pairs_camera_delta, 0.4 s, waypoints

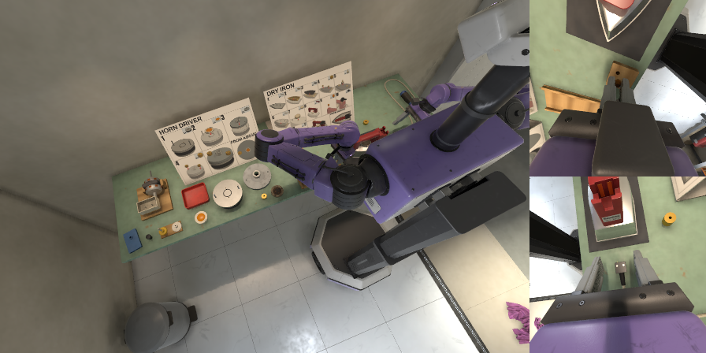R 633 -228 1196, -51 55 66, -35 -83 42, 54. L 335 -77 1157, 9 42 90, 51 76 -41, 12. Base. Camera 1108, -9 -42 -90

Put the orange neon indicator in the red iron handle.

R: position x=+0 y=+0 z=+0 | L: position x=+37 y=-60 z=-40 rotation rx=+0.1 ry=+1.8 rz=+4.8 grip=-12 | base forward=+0 left=+0 turn_left=+0.0
